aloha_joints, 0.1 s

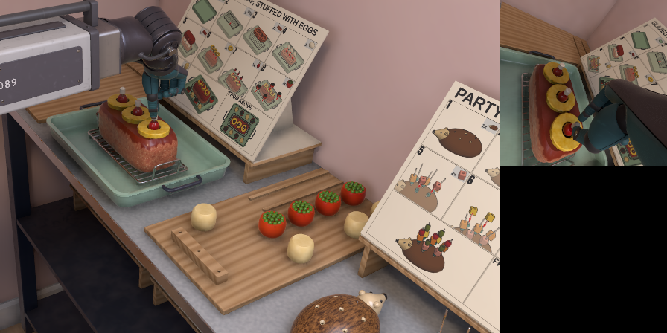R joints -15 90 28 25 -62 -45, 593 231 145, 0 0 -100, 59 80 0, 0, tips 16 37 122, 16 62 122, 7 34 79, -8 30 72, -18 31 63. Torso joints 704. Base. Camera 82 -802 731, 51 69 -52, 84 -53 12
[-0.262, 1.574, 0.028, 0.437, -1.086, -0.780, 0.00, 0.016, 0.037, 0.122, 0.016, 0.062, 0.122, 0.007, 0.034, 0.079, -0.008, 0.030, 0.072, -0.018, 0.031, 0.063, 0.704, 0.000, 0.000, 0.000]

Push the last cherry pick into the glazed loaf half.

[-0.263, 1.592, 0.029, 0.433, -1.103, -0.771, 0.01, 0.016, 0.032, 0.122, 0.016, 0.066, 0.123, 0.007, 0.034, 0.082, -0.008, 0.030, 0.074, -0.018, 0.031, 0.065, 0.704, 0.000, 0.000, 0.000]
